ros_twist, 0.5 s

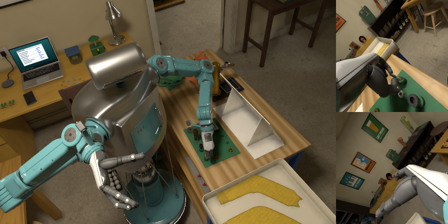R 408 -357 641, 93 37 0, 35 -89 -29, 96, tips 15 -12 123, 21 106 124, 4 106 125. L 370 129 64, 0 -1 -100, -64 77 -1, 7, tips 18 -31 107, 18 -62 108, 6 -43 74. Base. Camera 695 -556 1223, -42 54 -73, 85 51 -11

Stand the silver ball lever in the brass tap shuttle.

right_twist: {linear: {x: 0.000, y: 0.000, z: 0.000}, angular: {x: 0.00, y: 0.00, z: 0.00}}
right_gripper: {position: 0.096}
right_thumb: {thumb_x: 0.000, thumb_y: 0.000, thumb_z: 0.000}
right_index: {index_x: 0.000, index_y: 0.000, index_z: 0.000}
right_middle: {middle_x: 0.000, middle_y: 0.000, middle_z: 0.000}
left_twist: {linear: {x: 0.000, y: 0.000, z: 0.000}, angular: {x: 0.00, y: 0.00, z: 0.00}}
left_gripper: {position: 0.000}
left_thumb: {thumb_x: 0.000, thumb_y: -0.007, thumb_z: 0.000}
left_index: {index_x: 0.002, index_y: 0.014, index_z: 0.000}
left_middle: {middle_x: 0.000, middle_y: 0.000, middle_z: 0.000}
cmd_vel: {linear: {x: 0.000, y: 0.000}, angular: {z: 0.000}}
